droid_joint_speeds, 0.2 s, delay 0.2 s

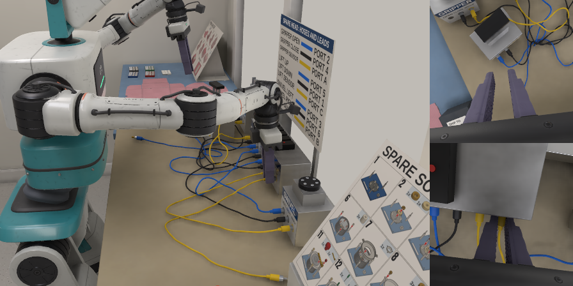R joints 88 9 -97 58 88 -80 50, 591 -56 887, 10 -1 -100, 0 -100 1, 12. L joints 91 72 -59 114 99 -109 29, 403 349 1100, 19 -5 -98, -24 -97 0, 23. Torso joints 367. Base. Camera 271 -1066 1497, 14 89 -43, 99 -15 1

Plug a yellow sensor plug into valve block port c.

[-0.01, -0.02, 0.00, -0.06, 0.00, 0.00, -0.03, 1.00, 0.00, 0.00, 0.00, -0.01, 0.00, 0.00, 0.00, 0.82, 0.000, 0.000, 0.000, 0.00]
